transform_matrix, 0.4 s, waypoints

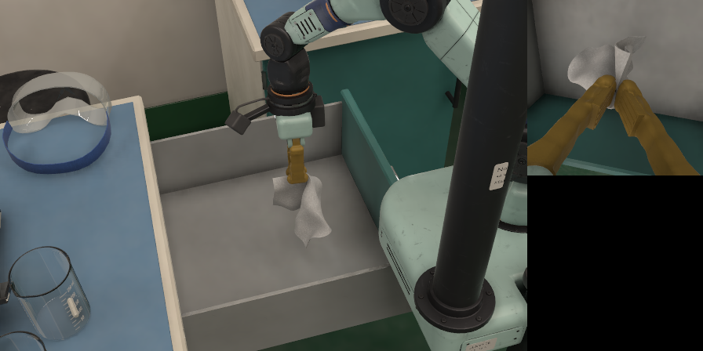R 254 241 168, -14 1 -99, 98 -15 -14, 2. Camera -449 408 889, 70 -11 -71, -23 -97 -7
matrix: 0.147 0.979 -0.141 0.254 0.989 -0.146 0.014 0.241 -0.007 -0.142 -0.990 0.168; gripper: 0.002

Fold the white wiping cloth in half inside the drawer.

matrix: 0.120 0.954 -0.273 0.239 0.993 -0.117 0.028 0.234 -0.005 -0.274 -0.962 0.167; gripper: 0.005
